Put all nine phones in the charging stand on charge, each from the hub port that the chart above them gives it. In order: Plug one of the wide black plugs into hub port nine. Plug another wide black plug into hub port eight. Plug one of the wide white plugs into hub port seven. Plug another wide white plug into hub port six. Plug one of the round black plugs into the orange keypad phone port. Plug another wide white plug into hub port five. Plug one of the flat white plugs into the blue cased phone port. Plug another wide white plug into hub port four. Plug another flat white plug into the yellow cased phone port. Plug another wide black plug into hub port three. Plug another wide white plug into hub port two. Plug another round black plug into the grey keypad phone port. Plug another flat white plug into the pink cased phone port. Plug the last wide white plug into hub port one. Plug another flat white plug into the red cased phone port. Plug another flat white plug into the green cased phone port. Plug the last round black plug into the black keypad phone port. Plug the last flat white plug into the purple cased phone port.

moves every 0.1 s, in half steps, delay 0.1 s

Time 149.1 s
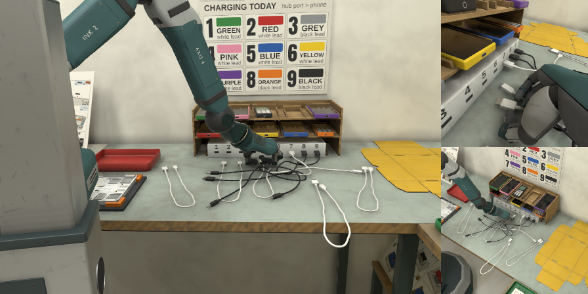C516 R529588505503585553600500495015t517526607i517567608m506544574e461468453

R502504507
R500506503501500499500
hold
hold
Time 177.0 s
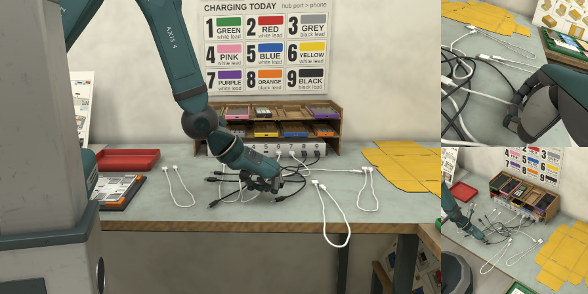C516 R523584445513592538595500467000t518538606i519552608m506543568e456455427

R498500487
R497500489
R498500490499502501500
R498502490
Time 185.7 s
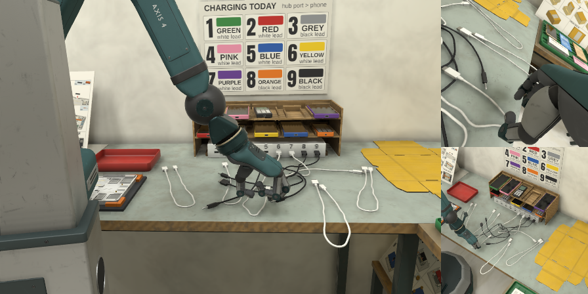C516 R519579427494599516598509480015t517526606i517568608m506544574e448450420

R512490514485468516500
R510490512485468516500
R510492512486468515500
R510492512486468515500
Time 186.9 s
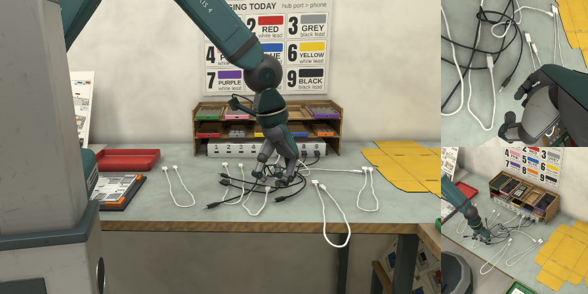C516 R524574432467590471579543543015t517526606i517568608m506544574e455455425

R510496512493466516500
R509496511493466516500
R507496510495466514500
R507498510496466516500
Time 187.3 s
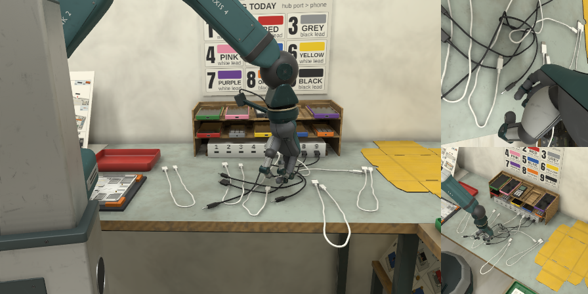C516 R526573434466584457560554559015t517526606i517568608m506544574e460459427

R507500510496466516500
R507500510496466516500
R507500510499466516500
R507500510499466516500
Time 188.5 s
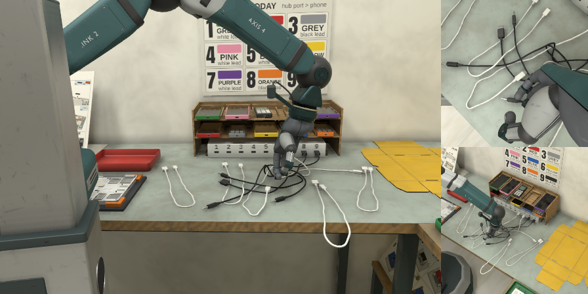C516 R532573440482574435482562576015t517526606i517568608m506544574e474474434

R506502508505470518500
R506504508506470517500
R505504510508470518500
R505504510508470518500
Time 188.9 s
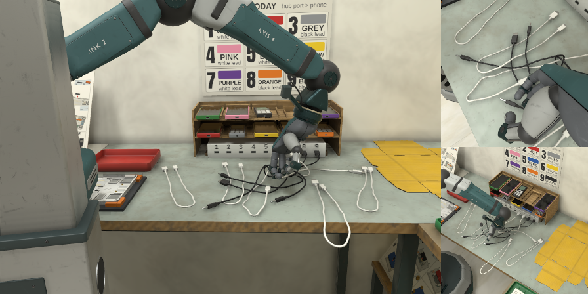C516 R533573441486574435460556573015t517526606i517568608m506544574e478480436

R505506510508470518500
R504506507509472520500
R503506506510472518500
R503506506510474518500
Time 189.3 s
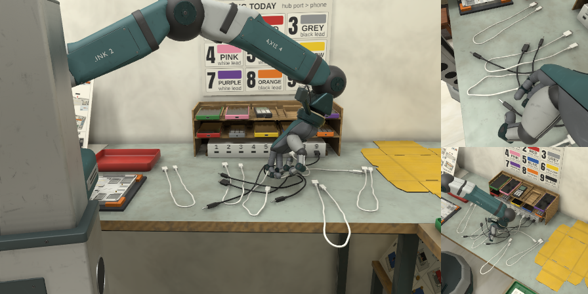C516 R535574443491577437435543563015t517526606i517568608m506544574e482488439

R503506506510474518500
R503508506512474519500
R502508507512476519500
R502510507512478519500
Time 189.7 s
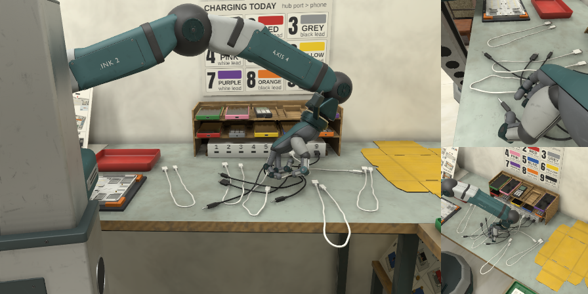C516 R536576444492582443419528551015t517526606i517568608m506544574e485495440

R502510504513478518500
R500510503513480518500
R500510503512480517500
R500510503510484515500
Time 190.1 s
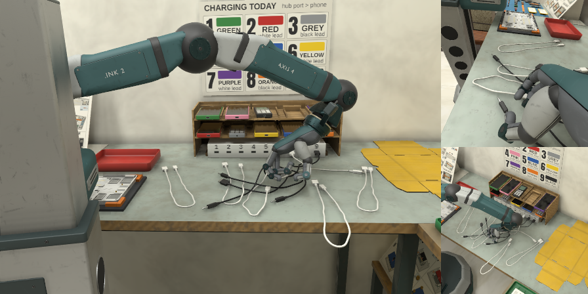C516 R536578445489586449408511538015t517526606i517568608m506544574e488504441

R499508501509488511500
R499506501506492508500
hold
hold
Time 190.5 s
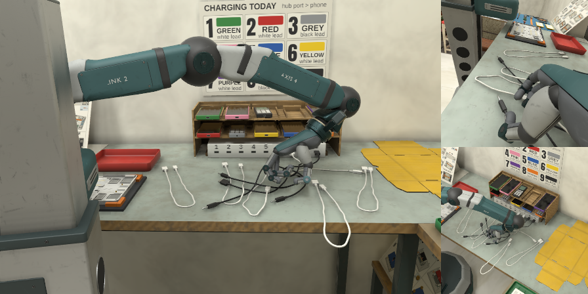C516 R536580445486588454404500530015t517526606i517568608m506544574e489510441

hold
R497502497
R488510486500502500500
R479518475500504500500
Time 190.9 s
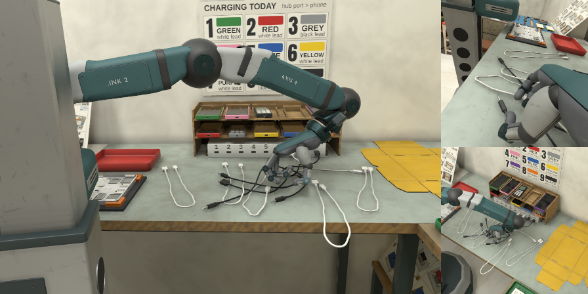C516 R536580445486588454404500529015t517526606i517568608m506544574e489510441

R477526472500506500500
R481530477
R492526485500504500500
R501520493
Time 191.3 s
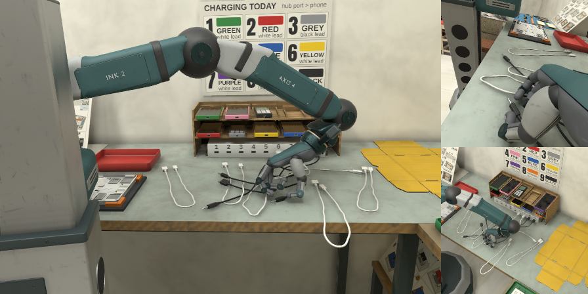C516 R531586440484588455405500532015t517526606i517568608m506544574e488505439

R510510495
R513504495500502500500
R508502500
R502502504
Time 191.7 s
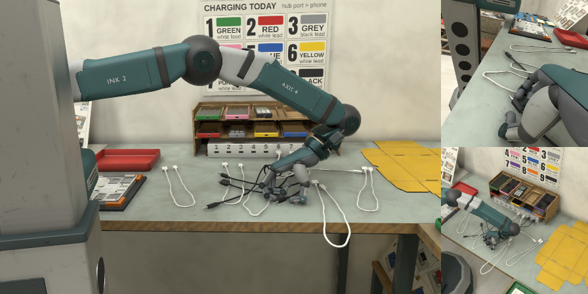C516 R533588439483588455406500534014t517527606i517568608m506544574e489508438

R496502510500498500500
R493502513
R495502509500498500500i500501500
Rt499499500
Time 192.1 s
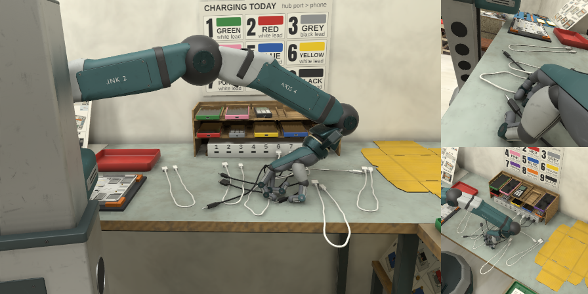C516 R532588441484587454406500533014t518526606i517567608m506544574e489508439

hold
Ri499501500
Rt500504500i500496500
hold
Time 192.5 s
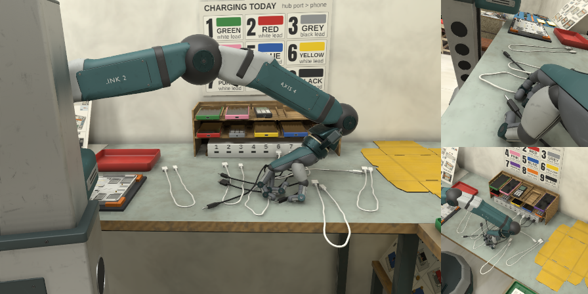C516 R532588441484588454405500533015t518526606i517568607m506544574e489508439

Ri500495500
Rt500503500i501495500
R499502499i501495500
Rt500502500i501495500
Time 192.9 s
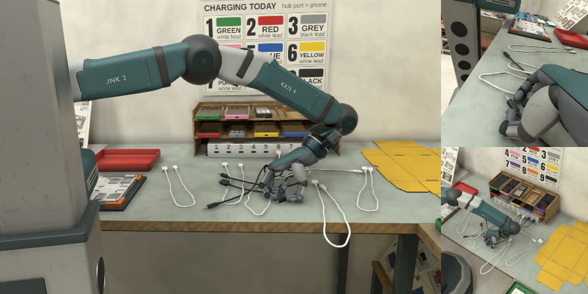C516 R532588441484588454405500533008t518531606i518562608m506544574e489508439

Rt499497500i500495500
Ri500495500
R500500500i500495500
R500492500i501495500
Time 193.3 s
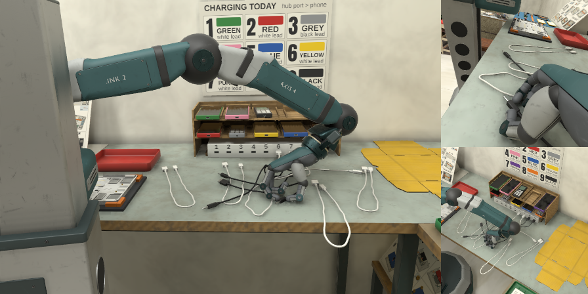C516 R532588440484588454405500533006t517529606i518557608m506544574e489508439

R500484500i501495500
R499478501i500495500
R499476501i500495499
R500478500i500495499
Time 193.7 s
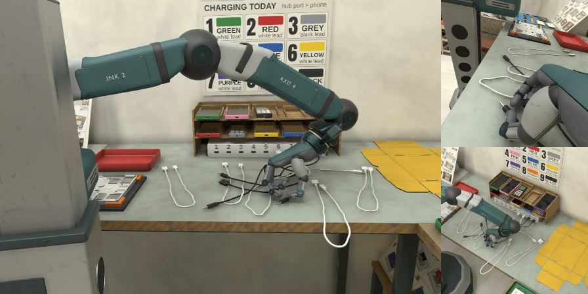C516 R532585440484588454405500533005t517528606i519551608m506544574e489506439

R500484500t501508498i501494496m500500499
R500492500t501504500i500502500m499500500
Rt501504501
Rt500503501m500500501
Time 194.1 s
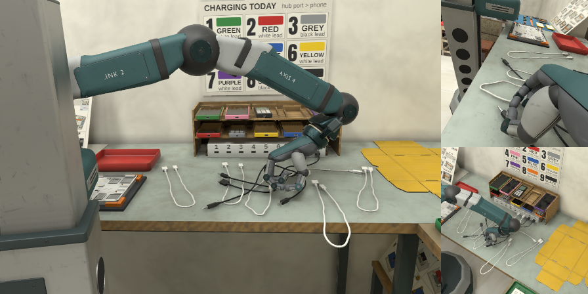C516 R532582440484588454405500533000t518533605i520548606m506544574e488504439

Rt500504500
Rt500499500i499511501
Rt500494501i498514500
Ri498512500
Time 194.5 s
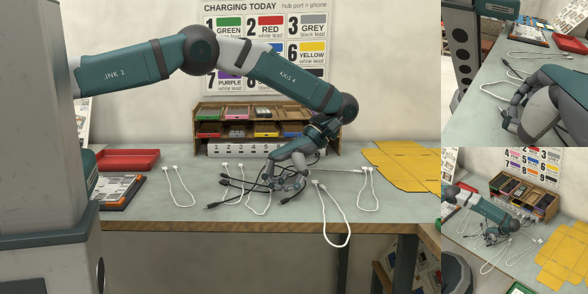C516 R532582440484588454405500533000t518535606i519553608m506544575e488504439

hold
Rt500498499
hold
R500502497
R504514493500502500500
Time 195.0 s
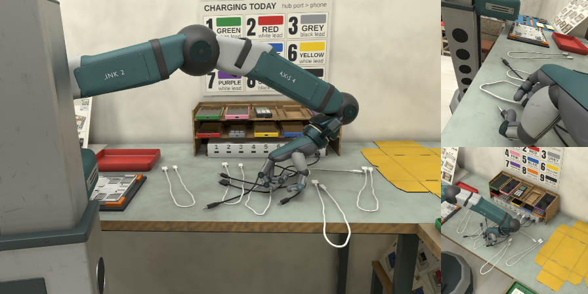C516 R532582440484588454405500533010t518529606i518565608m506544575e488504439

R508526488500504500500
R507528490
R503524494
R501514499
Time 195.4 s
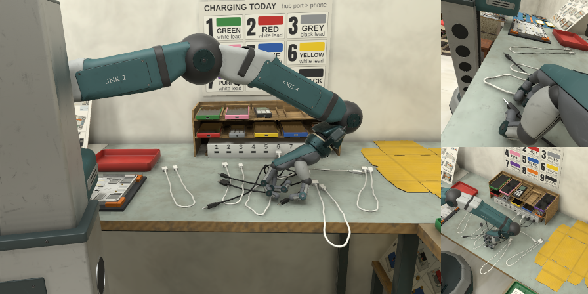C516 R533587438483587455406500534011t518529606i518565608m506544575e489508437

hold
hold
hold
Rt500505500i501495500
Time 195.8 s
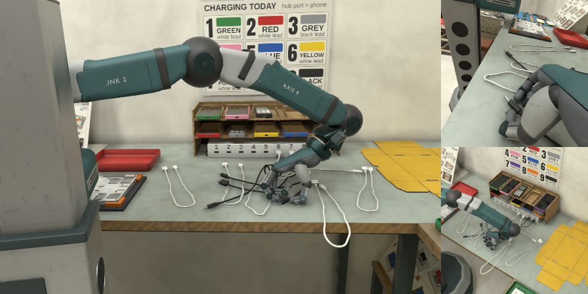C516 R533588438483588455406500534011t518529606i518565608m506544575e490509437

hold
R500502500
Ri500495500
Rt500501500i500495500
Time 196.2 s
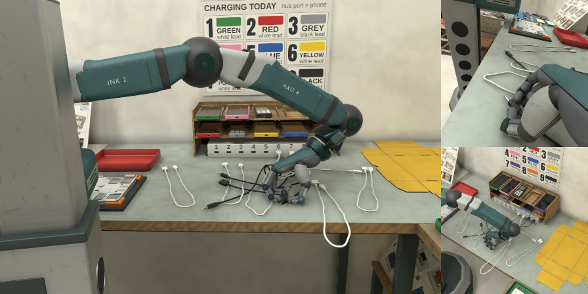C516 R533588438483588455406500534004t518533606i518561608m506544575e490509437

Rt500497500
hold
Rt500507497i501493496m500500498
Rt502516493i503487492m500500497
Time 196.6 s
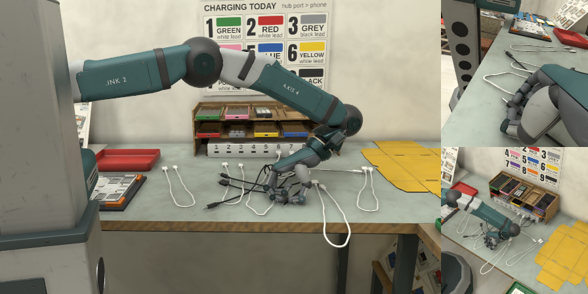C516 R533588438483588455406500534004t518531606i518557608m506544575e490509437

Rt502518491i503486490m500500497
Rt502517491i503486491m500500497
Rt503518489i504483489m500500497
Rt503519488i504482488m500500497
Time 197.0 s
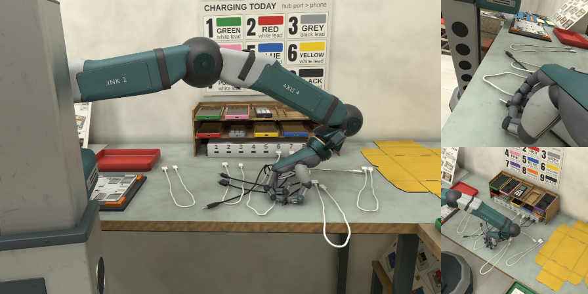C516 R533588438483588455406500534000t518536606i519556607m506544571e490509437

Rt503519488m500500497
Ri504481487m500500497
R499492501497502497500
R500474503494506492500t503520487m500500497
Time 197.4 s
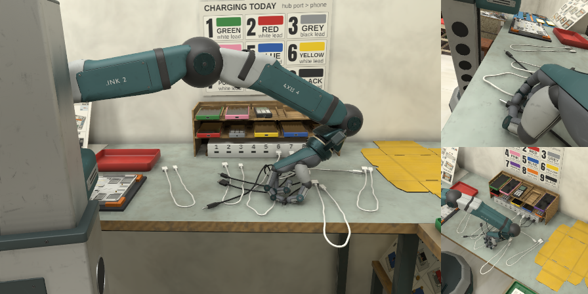C516 R533588438483588455406500535000t518536606i519555608m507544567e490509437

R502462504491510489500
R503462503490512488500
R504468501490514488500i504481486m500501498
R506474503490514488500
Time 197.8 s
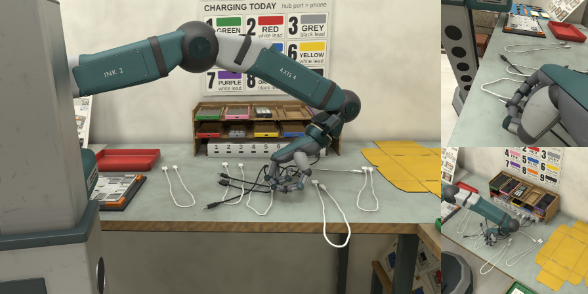C516 R534581439487586450410510542000t518536606i519555608m507544565e488502437

R504480504490514488500
R504484504490514488500
R506484505490514488500
R506486505490516488500
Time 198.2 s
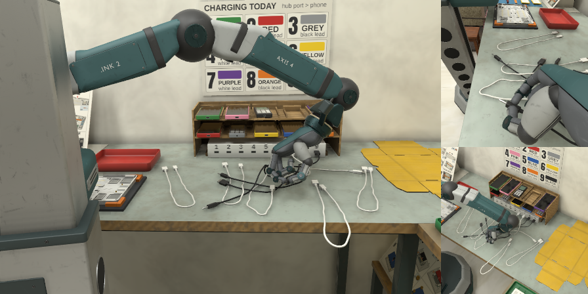C516 R535577439489583446415520549000t518536606i519555608m507545563e486497437

R506488505491516486500
R506486505491518486500
R507486504491518486500
R509488505492520485500
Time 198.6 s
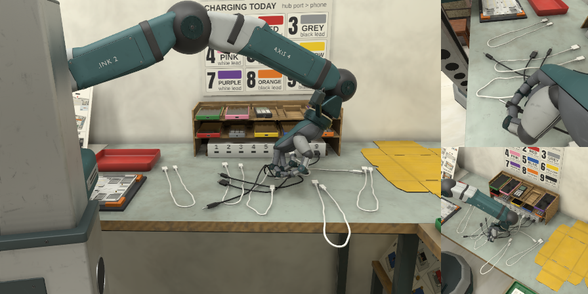C516 R536573441489579440426534558000t518536606i519555608m507545563e485493438

R507488507492520485500
R507486507492520485500
R510486507492522485500
R510488507492524485500
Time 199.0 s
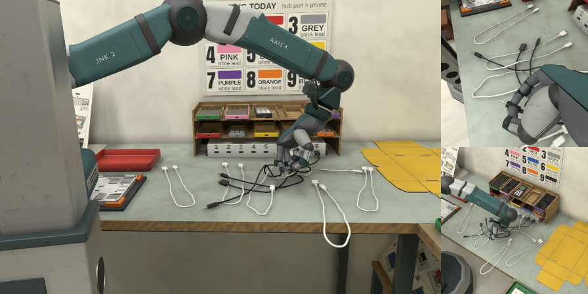C516 R538571442489577437440546566000t518536606i519555608m507545563e483489438

R510488507494524483500
R509486508494524483500
R509488508494524483500
R510488510494526483500
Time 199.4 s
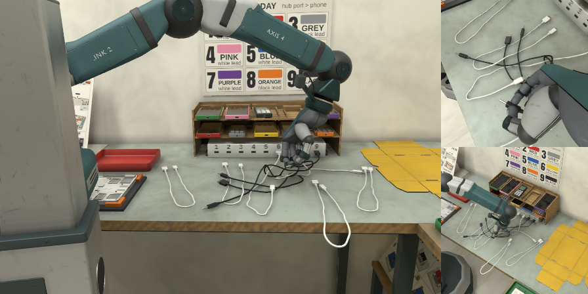C516 R540568444487574435459556572000t518536606i519555608m507545563e481485438

R512488508495526485500
R513490510497526483500
R512490511497528483500
R510490512497528483500
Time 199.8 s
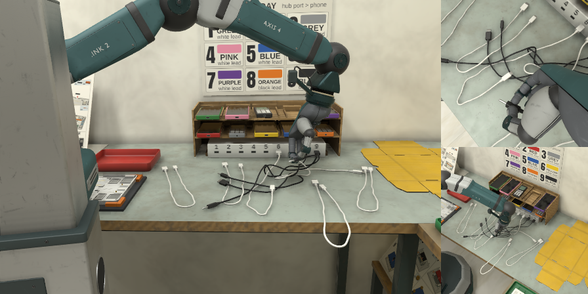C516 R543566446483574435481563576000t518536606i519555608m507545563e479482437

R513490512498528484500
R514490511499528483500
R513492512499528483500
R515492514501530484500
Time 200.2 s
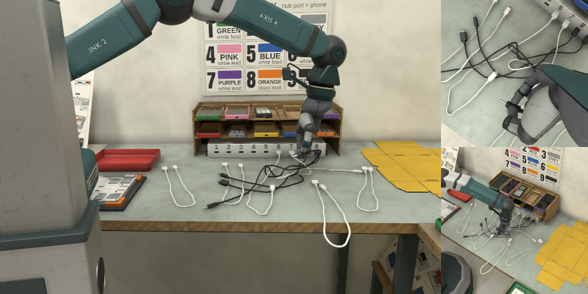C516 R545564449478575438505565576000t518536606i519555608m507545563e477479437

R515492514501530484500
R515494514502530483500
R513494515504528484500
R515494517504528484500
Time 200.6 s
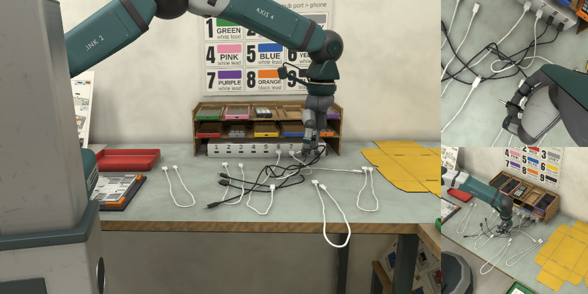C516 R548562452473579444530562573000t518536606i519555608m507545563e475476437

R515496517505530486500
R515496517507530484500
R515496517507528484500
R515496517508528486500
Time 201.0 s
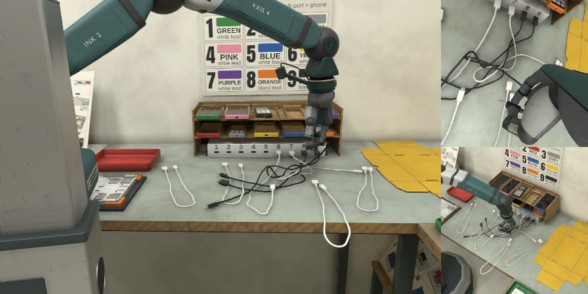C516 R551562456471583452549556567000t518536606i519555608m507545563e474474437

R515498517508530486500
R515498519511530486500
R515498519511528486500
R515500519512528487500
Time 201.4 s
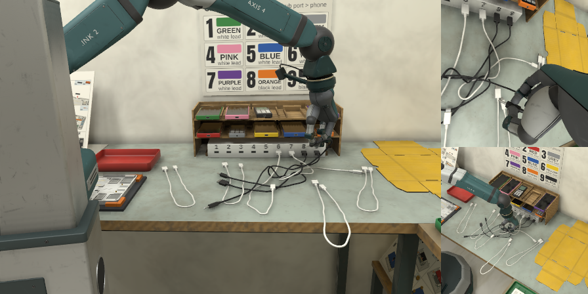C516 R555561461471589465571544555000t518536606i519555608m507545563e472472437

R513502518512528487500
R513500521512528487500
R515500522514528488500
R516500521514526488500
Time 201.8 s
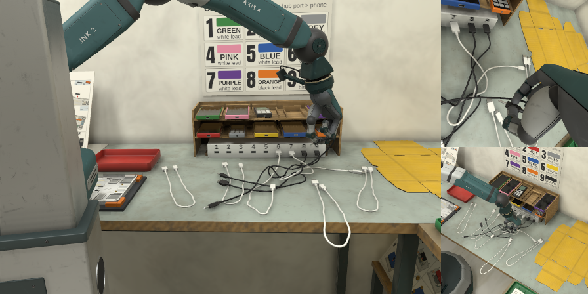C516 R558562465474594480585533542000t518536606i519555608m507545563e470470437

R516502521515526487500
R515504522517526488500
R515504522517526488500
R515506522518526490500
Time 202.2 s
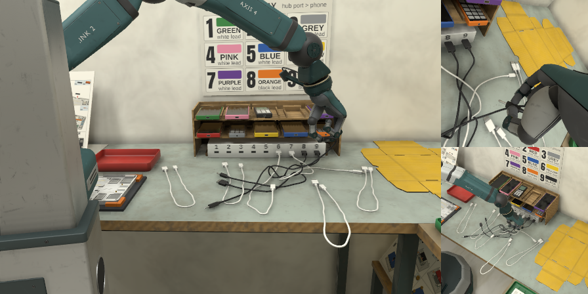C516 R562562471480598495594521527000t518536606i519555608m507545563e469469438

R515506525518524490500
R515506525519524488500
R516506526521524489500
R516506529521522489500
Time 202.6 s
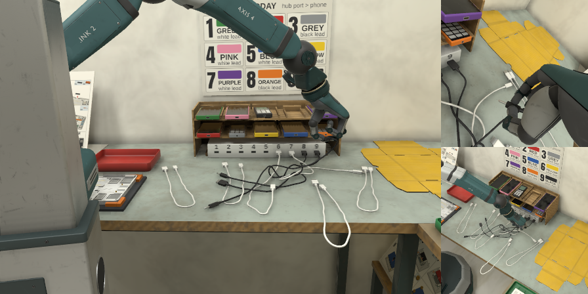C516 R566564476488599512599510511000t518536606i519555608m507545563e469469439

R517510532521520492500
R517510535521520492500
R518512542522518491500
R520516549524516492500
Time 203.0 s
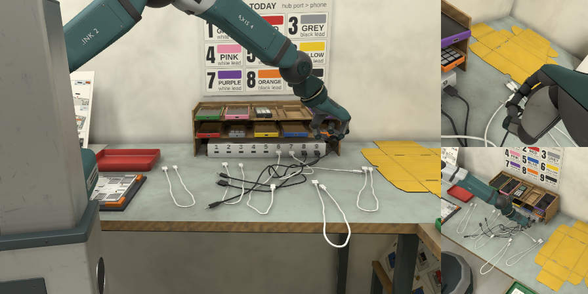C516 R569565483496596527600504498000t518536606i519555608m507545563e470471441

R522518559524514492500
R523522569522512494500
R517518557518506495500
R508510529508502497500
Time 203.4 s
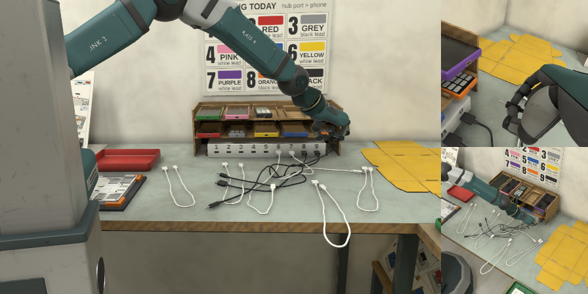C516 R575570498506590544599500487000t518536606i519555608m507545563e473477446

hold
hold
hold
hold
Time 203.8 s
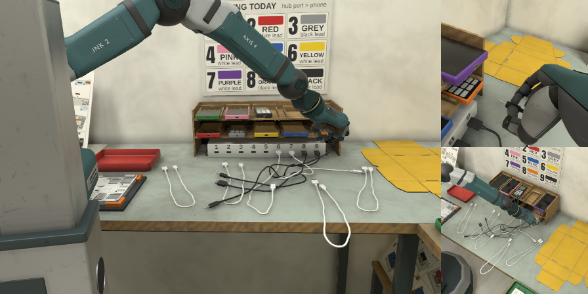C516 R576570500507589545599499486000t518536606i519555608m507545563e474479447

R502502521
R506506541503498500500
R504506531
hold
